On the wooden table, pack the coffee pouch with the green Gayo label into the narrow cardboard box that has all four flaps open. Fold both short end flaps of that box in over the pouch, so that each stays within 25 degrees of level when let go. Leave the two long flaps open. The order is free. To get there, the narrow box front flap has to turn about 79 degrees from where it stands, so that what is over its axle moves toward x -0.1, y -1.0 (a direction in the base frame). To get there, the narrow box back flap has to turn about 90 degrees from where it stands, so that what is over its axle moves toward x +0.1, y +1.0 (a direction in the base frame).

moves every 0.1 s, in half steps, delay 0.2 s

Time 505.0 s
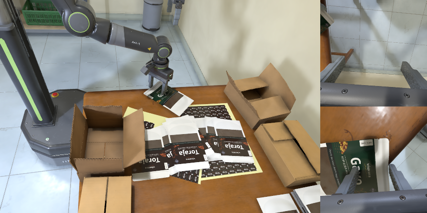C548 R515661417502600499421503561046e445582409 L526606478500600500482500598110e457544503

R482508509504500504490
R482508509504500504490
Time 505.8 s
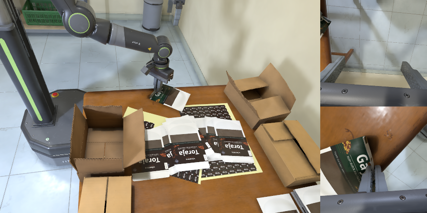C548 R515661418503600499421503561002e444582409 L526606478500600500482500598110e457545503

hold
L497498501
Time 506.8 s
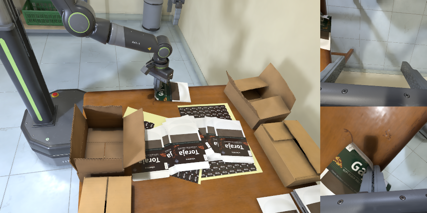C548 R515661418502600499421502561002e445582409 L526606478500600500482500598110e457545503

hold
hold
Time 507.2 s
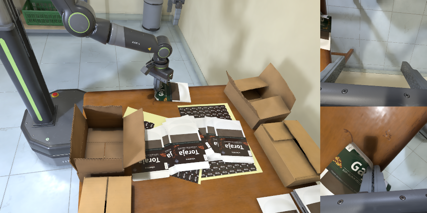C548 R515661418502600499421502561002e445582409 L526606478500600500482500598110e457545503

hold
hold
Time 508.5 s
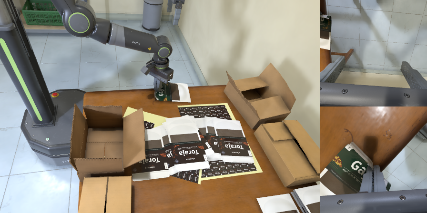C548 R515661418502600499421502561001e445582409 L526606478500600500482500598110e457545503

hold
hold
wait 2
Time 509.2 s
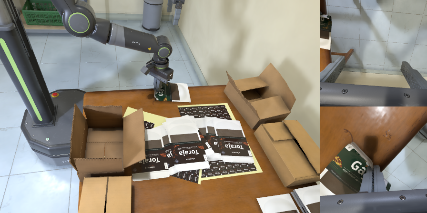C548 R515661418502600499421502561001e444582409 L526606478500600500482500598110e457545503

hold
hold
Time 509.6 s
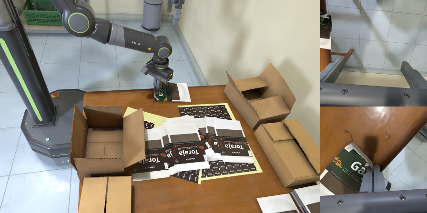C548 R515661418502600499421502561001e444582409 L526606478500600500482500598110e457545503

hold
hold
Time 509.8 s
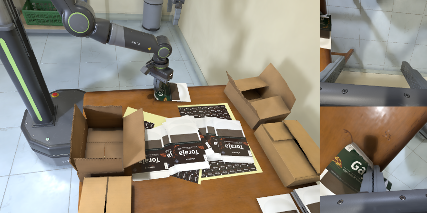C548 R515661418502600499421502561001e444582409 L526606478500600500482500598110e457545503

hold
hold
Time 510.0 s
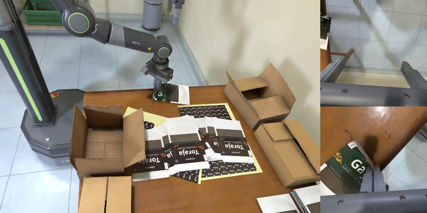C548 R515661418502600499421502561001e444582409 L526606478500600500482500598110e457545503

hold
hold
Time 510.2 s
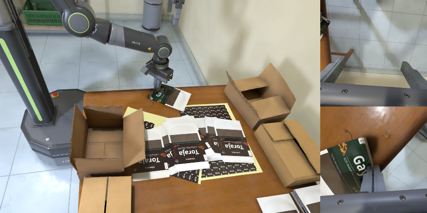C548 R515661418502600499421502561001e444582409 L526606478500600500482500598110e457545503

hold
hold
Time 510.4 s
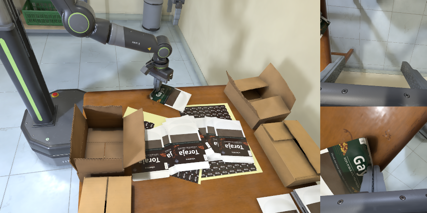C548 R515661418502600499421502561001e444582409 L526606478500600500482500598110e457545503

hold
R497492501e508488502 L495490502e506484501
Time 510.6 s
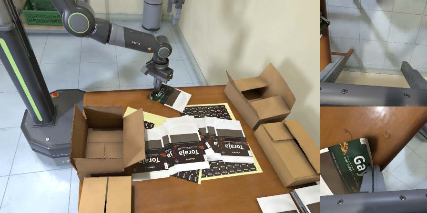C548 R515661418502600499421502561001e444582409 L526606478500600500482500598110e457545503

R497478501e508474502 L495476502e506468501
R497460501e508460502 L495460502e506456501
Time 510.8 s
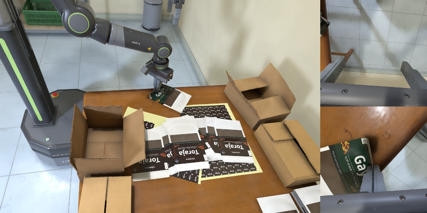C548 R515661418502600499421502561001e444581409 L526605478500600500482500598110e457544503

R497448501e506456501 L494448504e505450503
R497446501e506454501 L494446504e505450503
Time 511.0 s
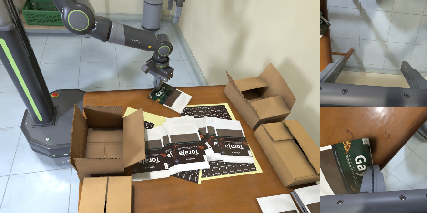C548 R515657418502600499421502561001e444578409 L526601478500600500482500598110e457541503

R497452501e508454502 L494454504e508450502
R497466501e513454504 L495466502e508448502
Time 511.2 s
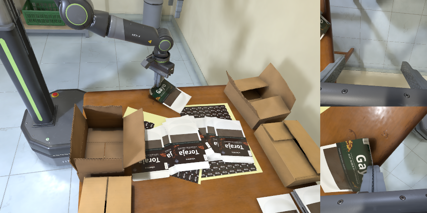C548 R515650418502600499421502561001e444573409 L526594478500600500482500598110e457536503

R499482502e515464505 L495482502e508460502
hold
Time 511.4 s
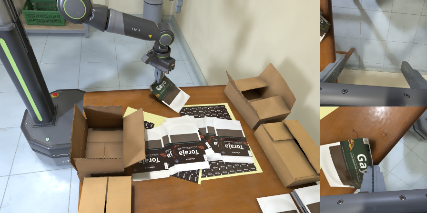C548 R514647417502600499421502561001e444568409 L526591478500600500482500598110e457531503

hold
hold
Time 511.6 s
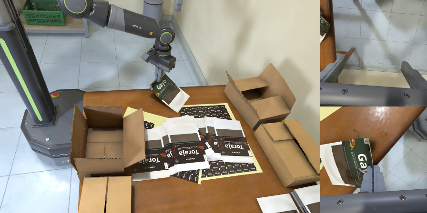C548 R515647418502600499421502561001e445567409 L526591478500600500482500598110e457530503

hold
hold
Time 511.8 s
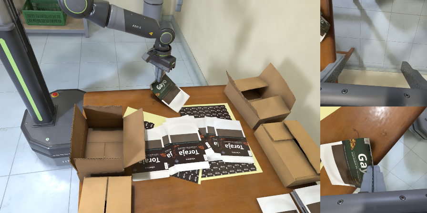C548 R515647418502600499421502561001e444567409 L526591478500600500482500598110e457530503

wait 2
R498488499
R501476498
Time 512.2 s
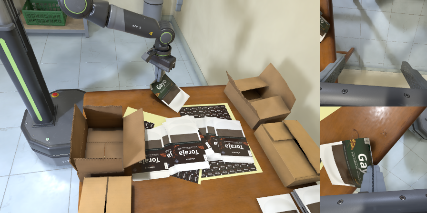C548 R515647418502600499421502561001e444567409 L526591478500600500482500598110e457530503

R504462497
R504446496501500503500
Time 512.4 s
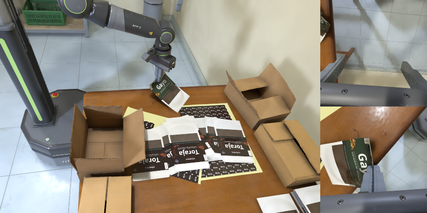C548 R515644417502600499421502561001e444567408 L526591478500600500482500598110e457530503

R509428491
R511416487502502501500
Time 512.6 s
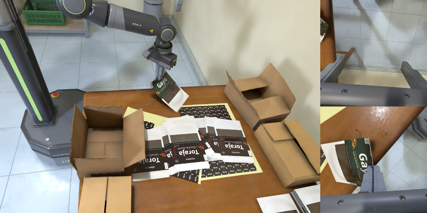C548 R516641417502600499421502561001e444567407 L526591478500600500482500598110e457530503

R504410482502506501500
R498408472499510502500
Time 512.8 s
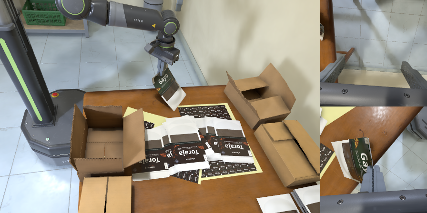C548 R517632416501600500421501561001e444566404 L526591478500600500482500598110e457530503

R490410462499514502500
R483416454501518503500
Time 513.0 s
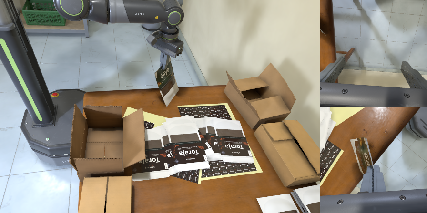C548 R518622413501600500423500563001e444566400 L526591478500600500482500598110e457530503

R474422445502524501500
R468428435500528500500
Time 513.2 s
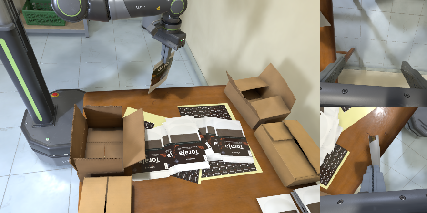C548 R516610407500600500428500569001e444564393 L526591478500600500482500598110e457530503

R465436427499528502500
R462440423500526500500
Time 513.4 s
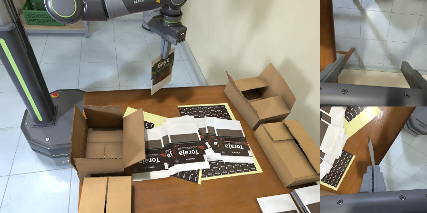C548 R514604402500600500433500575001e442562384 L526591478500600500482500598110e457530503

R462446419500524500500
R464452415500522500500
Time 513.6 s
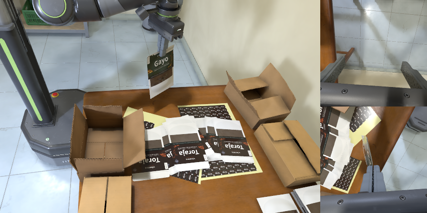C548 R510597393500600500442500581001e439558374 L526591478500600500482500598110e457530503

R465456413500520500500
R463460412501520503500
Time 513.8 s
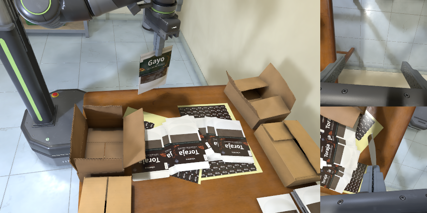C548 R505591381500600500451500587001e435551363 L526591478500600500482500598110e457530503

R458464413502518501500
R454468413500518500500
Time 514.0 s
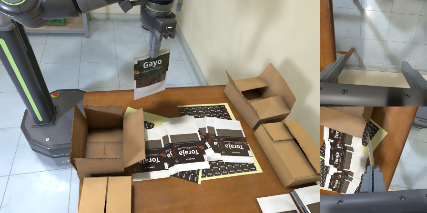C548 R502587374500600500456500590001e431543353 L526591478500600500482500598110e457530503

R448476416500518500500
R442484418500518500500
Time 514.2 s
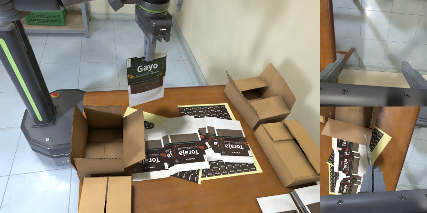C548 R498584364500600501462499593001e425532343 L526591478500600500482500598110e457530503

R437490420498518499500
R434494421498518499500
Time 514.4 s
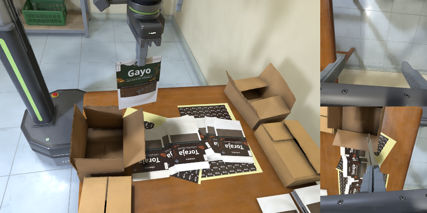C548 R492582354500600501469499595001e419521336 L526591478500600500482500598110e457530503

R434498425500516500500
R437500433500516500500
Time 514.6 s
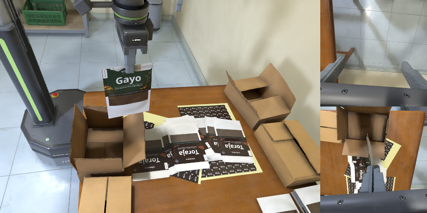C548 R484581343500600500478500597001e413508332 L526591478500600500482500598110e457530503

R447500445500514500500
R459498457500510500500
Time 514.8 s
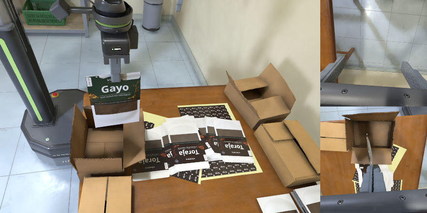C548 R478582337500600500482500598001e410496329 L526591478500600500482500598110e457530503

R470496470500508500500
R479496483
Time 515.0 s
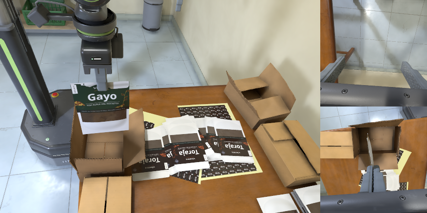C548 R473582331500600500487500599001e410488329 L526591478500600500482500598110e457530503

R488496492
R492496498
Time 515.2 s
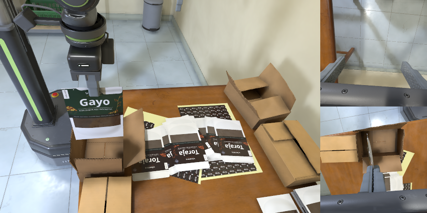C548 R471582328500600501489499599001e410485329 L526591478500600500482500598110e457530503

hold
hold
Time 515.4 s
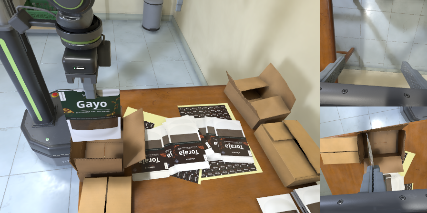C548 R471582327500600501490499599001e410484329 L526591478500600500482500598110e457530503

hold
hold
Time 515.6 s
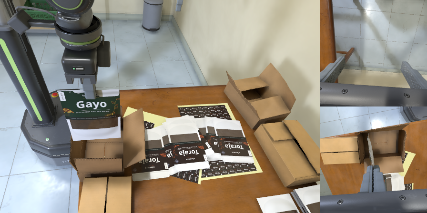C548 R470582327500600501490499599001e410484329 L526591478500600500482500598110e457530503

R494494504
R491492505
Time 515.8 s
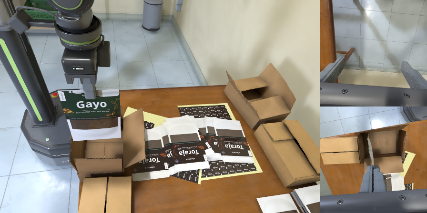C548 R470582327500600501489499599001e410484329 L526591478500600500482500598110e457530503

hold
hold
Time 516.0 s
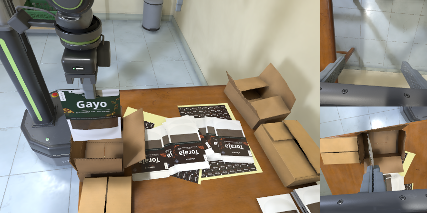C548 R470582327500600501489499599001e411483329 L526591478500600500482500598110e457530503

R495496502
hold
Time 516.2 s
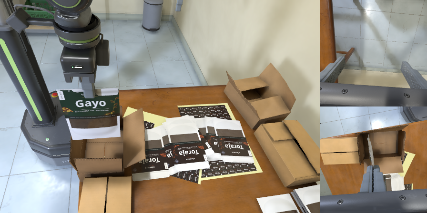C548 R470582327500600500489499599001e411482330 L526591478500600500482500598110e457530503

hold
hold
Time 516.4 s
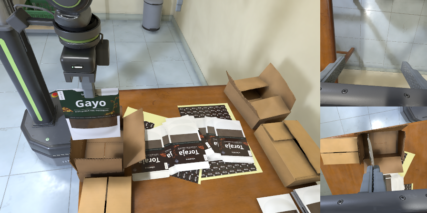C548 R470582327500600501489499599001e411482330 L526591478500600500482500598110e457530503

hold
R495506502
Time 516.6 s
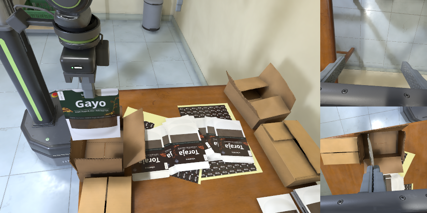C548 R470582327500600501489499599001e411482330 L526591478500600500482500598110e457530503

R496520500
R496538498
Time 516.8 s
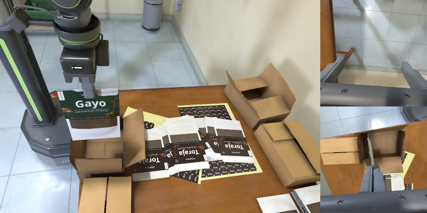C548 R470582327500600500489499599001e410485329 L526591478500600500482500598110e457530503

R496554494
R497562487
